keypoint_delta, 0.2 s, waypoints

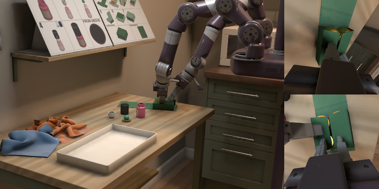R 165 505 1928, -55 83 0, 16 10 98, 30. L 118 511 1900, 4 82 57, 11 -57 81, 0. Base. Camera 560, 1 25 97, 100 -3 0

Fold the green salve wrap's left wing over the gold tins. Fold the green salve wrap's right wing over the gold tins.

R501501504500499494499501494 L500502501502497502501502495 B500500500
